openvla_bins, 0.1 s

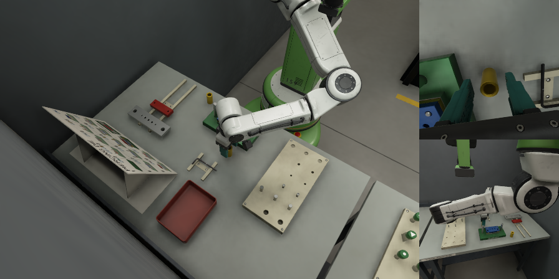R 73 33 1093, 6 53 85, -61 69 -39, 50. Base. Camera 993, -6 -53 -85

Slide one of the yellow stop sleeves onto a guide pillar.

128 128 128 128 128 128 33 128 128 128
